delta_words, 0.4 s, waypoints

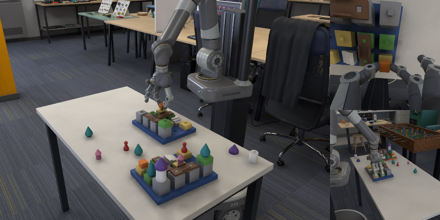R -14 599 1387, 0 100 0, -64 0 77, 23, tips 0 -25 176, 30 95 176, 0 21 178, -30 97 176. Base. Camera 684, 0 42 91, 100 0 0

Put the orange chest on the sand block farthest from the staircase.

R left 2 down 1 near 1 close 15t500511497i500500500m500482494r500500500 B500500500
